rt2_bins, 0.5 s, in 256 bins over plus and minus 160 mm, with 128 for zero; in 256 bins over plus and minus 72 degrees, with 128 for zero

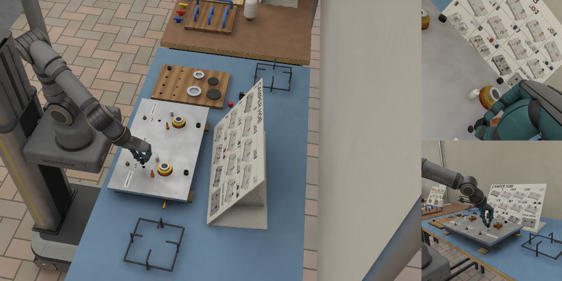R 371 -152 85, 0 1 -100, 100 1 0, 5, tips 13 27 104, 13 50 105, 6 38 53. Base. Camera 713 -1008 1229, -9 65 -76, 98 17 3

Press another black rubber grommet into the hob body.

0 128 127 125 128 128 128 255 128 128 128 128 128 128 128 128 128 128 128 128
